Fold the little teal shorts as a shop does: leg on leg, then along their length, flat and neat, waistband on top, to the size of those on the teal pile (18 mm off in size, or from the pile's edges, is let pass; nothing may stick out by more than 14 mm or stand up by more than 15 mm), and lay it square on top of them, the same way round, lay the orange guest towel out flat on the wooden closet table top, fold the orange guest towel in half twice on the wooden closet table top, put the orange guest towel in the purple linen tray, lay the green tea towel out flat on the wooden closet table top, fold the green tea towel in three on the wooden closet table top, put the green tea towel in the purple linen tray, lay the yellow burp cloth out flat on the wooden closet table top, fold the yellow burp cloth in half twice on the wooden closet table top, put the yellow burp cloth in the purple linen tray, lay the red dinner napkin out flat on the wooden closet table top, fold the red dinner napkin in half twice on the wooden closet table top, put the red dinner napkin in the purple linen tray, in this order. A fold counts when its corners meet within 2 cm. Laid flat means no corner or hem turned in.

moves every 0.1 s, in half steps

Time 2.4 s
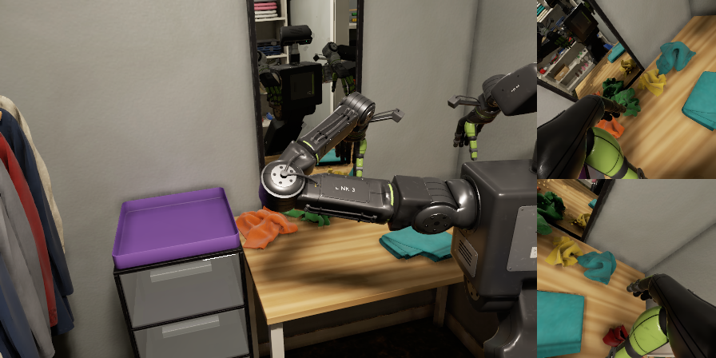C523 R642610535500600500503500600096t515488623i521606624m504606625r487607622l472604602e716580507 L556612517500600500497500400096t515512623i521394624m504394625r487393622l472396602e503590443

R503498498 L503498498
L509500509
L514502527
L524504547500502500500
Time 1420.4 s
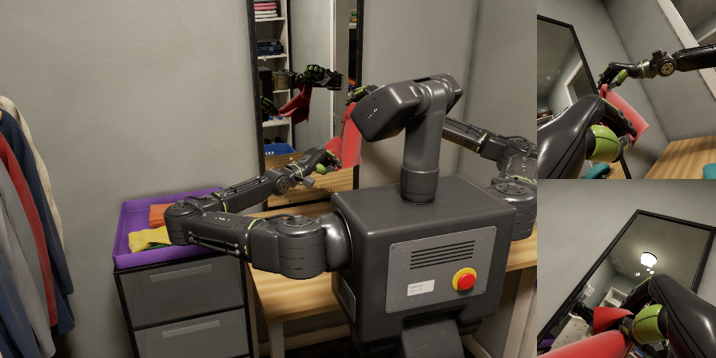C523 R565583580433543561469410529000t516544622i522557625m504555624r487552621l473554609e660605497 L545620537571555544466581453000t514452622i523446626m505448626r487453622l473451609e446617455

R498502497 L481496509501486519500
R498504497 L472496513501480519500
R498504497 L471492514500480520500
R500504497 L467494516500480520500
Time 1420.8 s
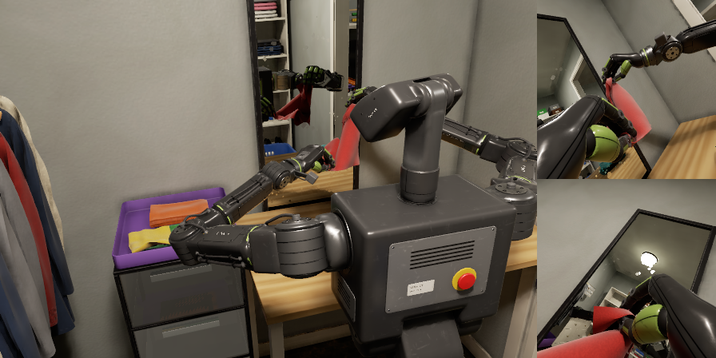C523 R565585580433543561469410529000t516544622i522557625m504555624r487552621l473554609e660606497 L540620540556565552461576448000t514452621i523446626m505449626r487453622l473451609e449628454

R500502497 L466492515501482522500
R499502496 L467494512501482522500
R499502496 L467492512500480520500
R499504496 L468488511500480517500
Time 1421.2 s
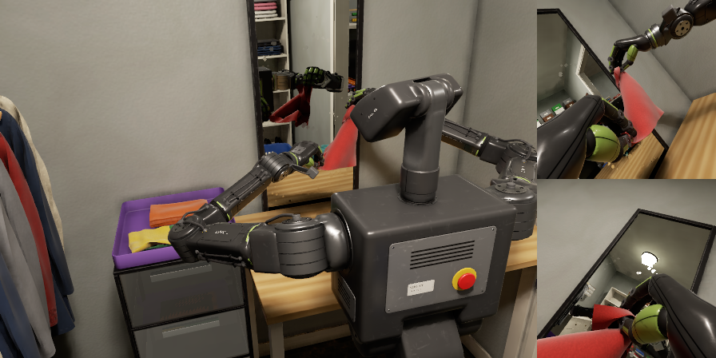C523 R565586580433543561469410529000t517544622i522557625m504555624r487552621l473554609e660608497 L532619544538572559457570442000t514452621i523446626m505449626r487453622l473451609e448626455

R499504496 L469482508502482516500
R498504497 L468478506503482515500
R496502495 L466470505503482515500
R496502495 L466466505503482515500
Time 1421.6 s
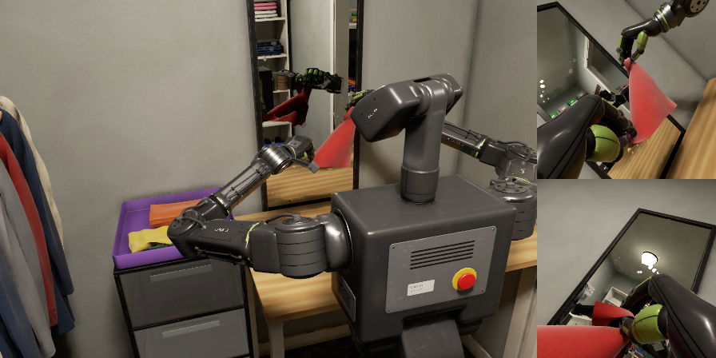C523 R564587580433543561469410529000t517544622i522557625m504555624r487552621l473554609e660609497 L524615546521574564458566438000t514452621i523446626m505449626r487453622l473451609e448623455

R494502495 L468462506503482515500
R494502495 L472462506501482514500
R494502495 L476458505501482514500
R494502495 L481458504503482515500
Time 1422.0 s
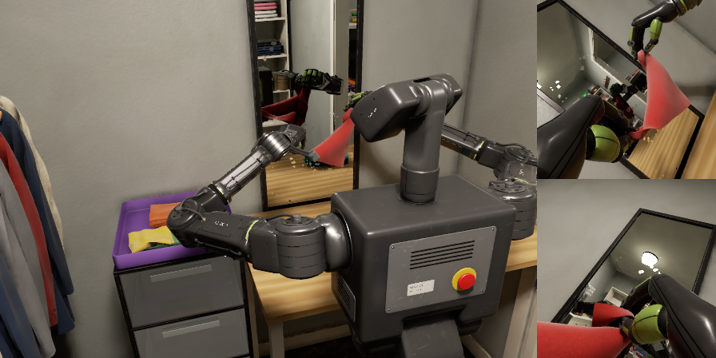C523 R563588579433543561469410529000t516544622i522557625m504555624r487552621l473554609e659611498 L517607548505575566459562433000t514452621i523445626m505449626r487453622l473451609e448617458

R495502494 L485460503503484515500
R495502494 L487460502501486514500
R494500495 L486460501499488513500
R492500493 L487458499501490512500
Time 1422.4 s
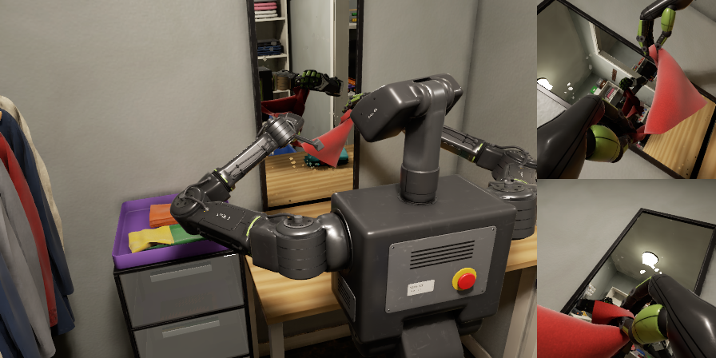C523 R562589579433543561469410529000t516544622i522557625m504555624r487552621l473554609e658613498 L513598549489574567460558429000t514452621i523445626m505449626r487453622l473451609e451609462

R492500493 L488458501501490512500
R492500493 L491458501501490512500
R494500495 L494458502501490512500
R495500494 L496454501501490512500
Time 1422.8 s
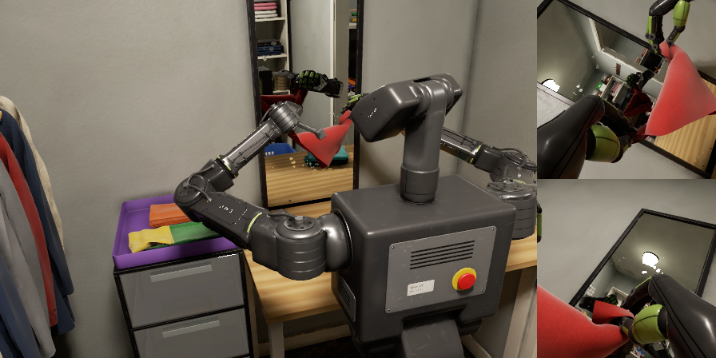C523 R560589578433543561469410529000t516544622i522557625m504555624r487552621l473554609e658614498 L511590550479572566461556427000t514452621i523445626m505448626r487453622l473451609e453604464

R494498492 L496452498501490512500
R494498492 L498456497500490510500
R492498493 L499466498499492508500
L499476498500494507500
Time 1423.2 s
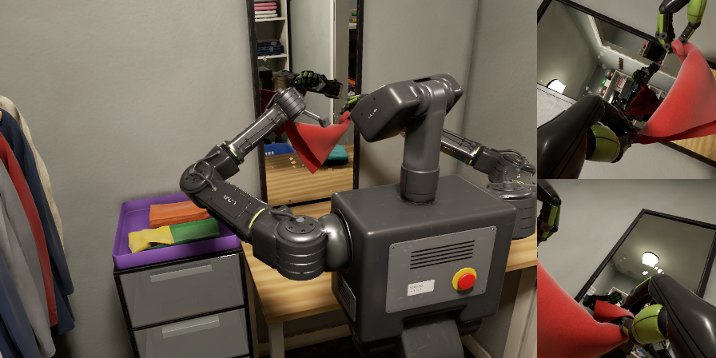C523 R559589577433543561469410529000t516544622i522557625m504555624r487552621l473554609e657615499 L510581550469570564462553424000t514452621i523445626m505448626r487453622l473451609e457597467

L499486498
hold
hold
hold
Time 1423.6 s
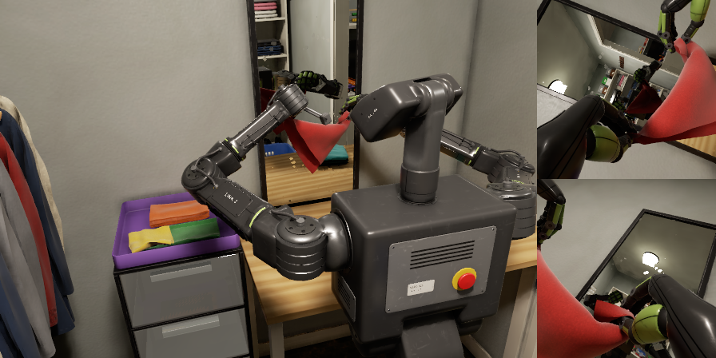C523 R559589577433543561469410529000t516544622i522557625m504555624r487552621l473554609e657616499 L510580550467570564462552424000t514452621i523445626m505448626r487453622l473451609e458595468

hold
hold
R498498497 L498500497
hold
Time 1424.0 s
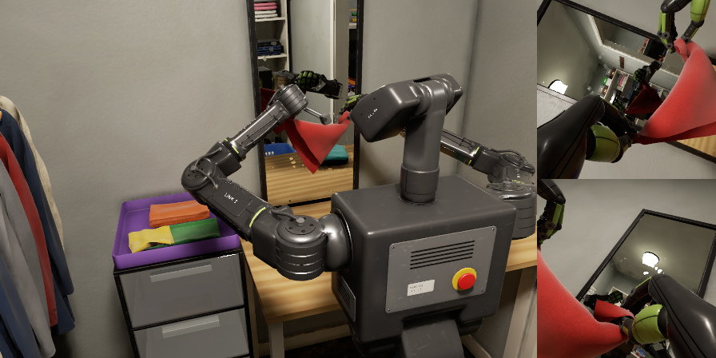C523 R559589577433543561469410529000t516544622i522557625m504555624r487552621l473554609e657616499 L510580550467570564462552424000t514452621i523445626m505448626r487453622l473451609e458596468

hold
hold
hold
hold
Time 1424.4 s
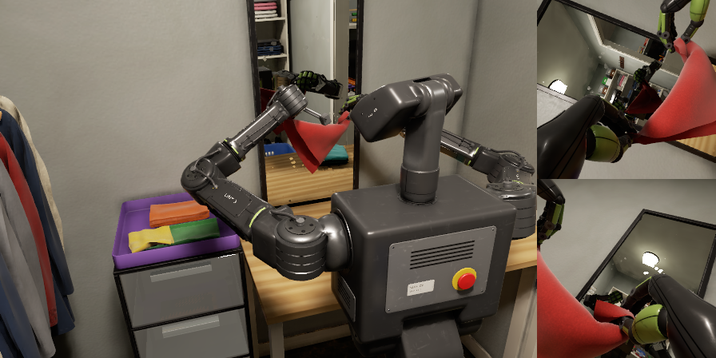C523 R559589577433543561469410529000t516544622i522557625m504555624r487552621l473554609e657616499 L510580550467570564462552424000t514452621i523445626m505448626r487453622l473451609e458596468

hold
hold
R495498494498500497500t500508497r500501500l500501500
R492500493495498494500t499500500i499497499m500502501r500505500l499505500
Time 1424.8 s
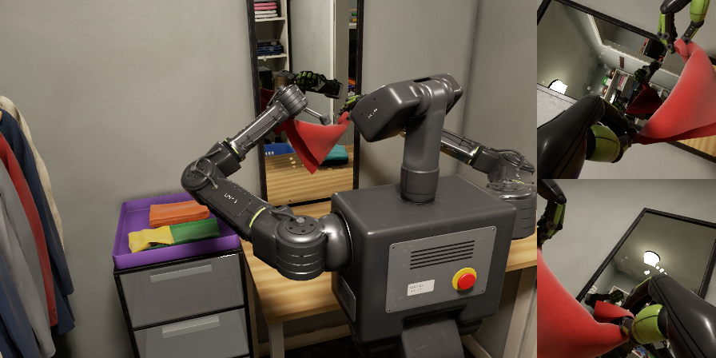C523 R558590577433544560467410530000t516544622i521557625m504555624r487552621l473554609e657615499 L510580550467570564462552424000t514452621i523445626m505448626r487453622l473451609e458596468

R491502491492496489500t499485502i499509500m500512501r500514500l499511500 L499496496
R494504492487496485500t499487502i500506500m500508501r500508500l499510500 L499494496
R498504494485496483500t499476502i500518500m500514500r500517500l500515500 L499492496
R499508496488496484500t500492501i500505500m500504500r500506500l501507500e505398489 L501490494
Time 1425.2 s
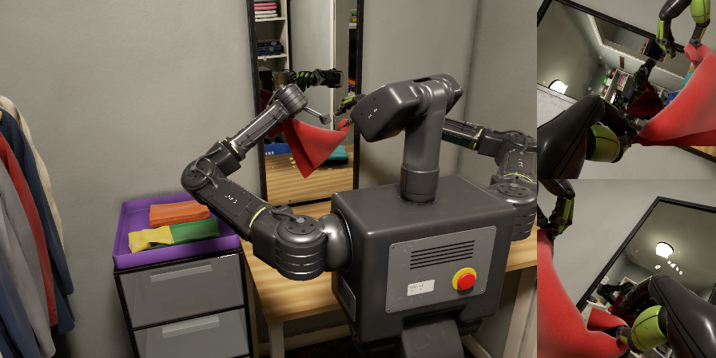C523 R557592576437558553456418537031t515523624i521570625m504569625r487570622l472571610e659595497 L510579550467570564462552424000t514452621i523445626m505448626r487453622l473451609e458595468

R502510493489494485500t500486500i500513500m500513500r500511500l501513500e498390484 L505488494
R516506495489494488500t500499500i500501500m500502500r500502500l500503500e494386475 L508486494
R524510499489498491500t500492500i500508500m500509500r500509500l500509499e486394471 L510488493
R527504500488500494500t500498500i500502500m500502500r500504500l500503499e479404471 L510482493498498501500
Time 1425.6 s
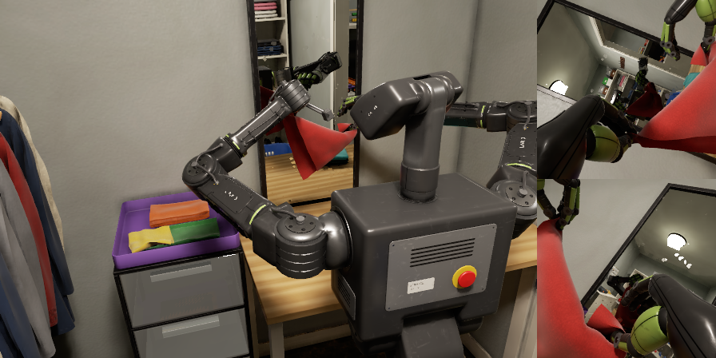C523 R561594575440565547450424541042t515518624i521576625m504576625r487576622l472578609e658578493 L511577549467570564462552423000t514452621i523445626m505448626r487453622l473451609e459593468

R527506500484506502500t500495500i500505500m500505500r500505500l500505500e490446480 L511484495494496505500
R523506498479510513500t500498500i500502500m500501500e511496492 L512482496490496507500
R519514496476510518500l500501500e525542504 L513486498489496505500
R516512495474510519500i500499500 L513486498489494505500
